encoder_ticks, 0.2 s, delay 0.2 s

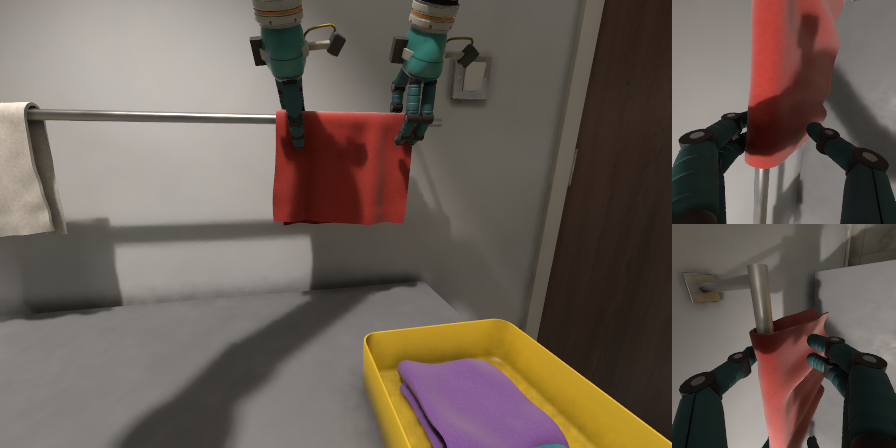R joints 103 54 -74 68 79 -72 -140, 694 -220 1131, 56 0 -83, -83 1 -56, 51, tips 0 -35 146, 12 33 147, -12 33 147. L joints 112 21 -77 45 -98 69 -130, 693 -38 1125, 55 -13 -82, -83 -3 -55, 50, tips 0 34 145, 12 -34 146, -12 -33 147. Torso joints 480. Base. Head -10 14. Camera 201 -16 1085, 95 -17 -24, -18 -98 0
3223,2660,1210,2826,2951,1224,454,51,0,-35,146,12,33,147,-12,33,147,3323,2289,1176,2555,930,2831,566,50,0,34,145,12,-34,146,-12,-33,147,480,0,0,2048,1933,2208

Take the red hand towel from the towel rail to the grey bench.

3226,2663,1212,2833,2953,1218,456,49,0,-33,146,12,33,147,-12,33,147,3333,2300,1178,2575,929,2838,577,36,0,34,145,12,-30,146,-12,-30,146,481,0,0,2048,1933,2209
